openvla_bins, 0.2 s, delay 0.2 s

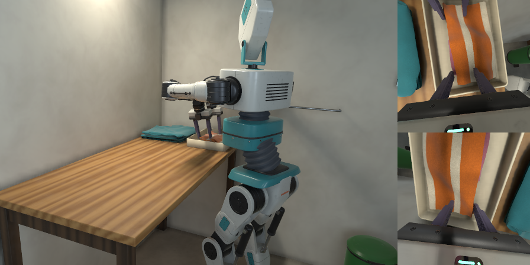R 106 -1 1968, 13 96 25, -92 2 39, 61. L 36 21 1782, 19 90 40, 92 -2 -38, 61. Base. Camera 1290, 4 -97 -23

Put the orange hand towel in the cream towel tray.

125 127 129 128 128 129 147 125 127 129 128 128 128 147 128 128 128
